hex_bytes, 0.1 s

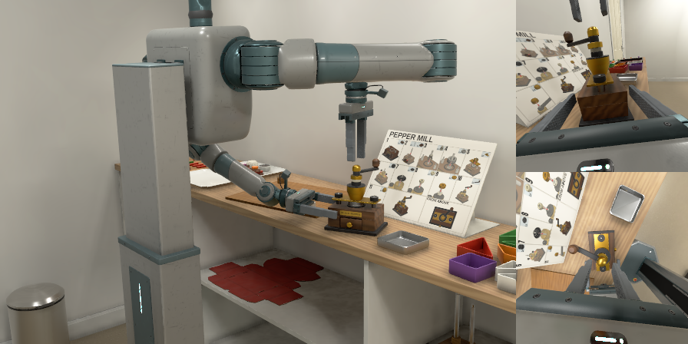R 289 373 1839, 0 100 0, -64 0 -77, 48. L 245 548 1863, 88 9 -47, -47 0 -88, 128. Base. Camera 607, -1 22 98, 100 3 0

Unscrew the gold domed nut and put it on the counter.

8057FD841800800800A607FF80D806800800800180800800800
